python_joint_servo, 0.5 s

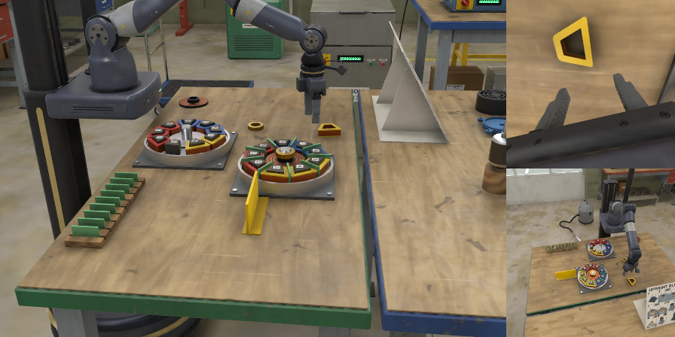R joints 7 70 43 -1 67 -26, 686 -80 69, 0 -1 -100, 32 -95 1, 66. Torso joints 590. Base. Camera 743 -1641 641, -14 89 -43, 99 14 -3
arm.servo_j([0.125, 1.215, 0.751, -0.010, 1.174, -0.448])
arm.gripper.move(0.066)
torso.move(0.590)
base.move(0.000, 0.000, 0.000)

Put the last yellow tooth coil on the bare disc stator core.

arm.servo_j([0.076, 1.408, 0.381, -0.005, 1.351, -0.239])
